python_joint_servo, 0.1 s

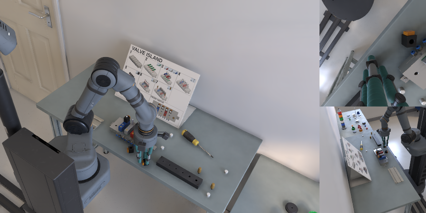R joints -42 104 18 130 -10 37 118, 308 -137 899, 0 0 -100, 14 99 0, 24. Torso joints 734. Base. Camera -434 -607 2087, 63 35 -69, 55 -83 7
arm.servo_j([-0.741, 1.810, 0.317, 2.267, -0.174, 0.644, 2.056])
arm.gripper.move(0.024)
torso.move(0.734)
base.move(0.000, 0.000, 0.000)

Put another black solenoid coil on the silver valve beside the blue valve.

arm.servo_j([-0.737, 1.804, 0.291, 2.262, -0.184, 0.680, 2.022])
arm.gripper.move(0.018)
